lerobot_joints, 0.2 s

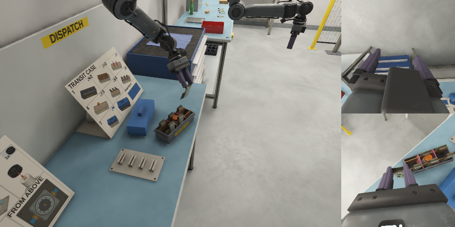R joints -44 55 -63 119 73 -24 -141, 88 -323 176, 62 -19 -76, -30 -95 0, 30. L joints 7 3 13 93 9 -101 -21, 461 363 211, 0 0 -100, 0 -100 0, 94. Torso joints 733. Base. Camera 461 -1116 708, -39 66 -64, 86 50 -1
{"right_j1.pos": -44.5, "right_j2.pos": 54.5, "right_j3.pos": -62.9, "right_j4.pos": 118.7, "right_j5.pos": 73.2, "right_j6.pos": -23.6, "right_j7.pos": -141.1, "right_grip.pos": 32, "left_j1.pos": 7.2, "left_j2.pos": 3.3, "left_j3.pos": 12.6, "left_j4.pos": 92.9, "left_j5.pos": 8.7, "left_j6.pos": -100.7, "left_j7.pos": -21.4, "left_grip.pos": 100, "t1.pos": 733.0, "forward.pos": 0.0, "left.pos": 0.0, "turn_left.pos": 0.0}

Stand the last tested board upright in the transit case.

{"right_j1.pos": -43.4, "right_j2.pos": 56.1, "right_j3.pos": -62.7, "right_j4.pos": 114.7, "right_j5.pos": 73.5, "right_j6.pos": -15.7, "right_j7.pos": -139.4, "right_grip.pos": 26, "left_j1.pos": 7.2, "left_j2.pos": 3.3, "left_j3.pos": 12.6, "left_j4.pos": 92.8, "left_j5.pos": 8.7, "left_j6.pos": -100.6, "left_j7.pos": -21.4, "left_grip.pos": 100, "t1.pos": 733.1, "forward.pos": 0.2, "left.pos": 0.0, "turn_left.pos": 0.0}
